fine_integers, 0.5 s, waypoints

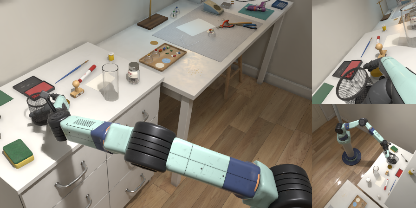R 562 669 876, 51 73 -45, 82 -58 0, 96, tips 15 -12 123, 23 104 125, 7 106 126, -10 41 66, -21 39 60. Camera -394 440 1662, 75 -15 -64, -16 -99 5
56248,66859,87573,-20718,-10727,-12702,9600,1477,-1192,12309,2329,10391,12493,667,10614,12558,-1001,4052,6585,-2108,3879,5970

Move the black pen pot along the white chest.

57031,67950,86773,-20697,-10713,-12717,9576,1479,-1192,12324,2336,10579,12470,661,10633,12555,-1003,4058,6591,-2089,3872,5968
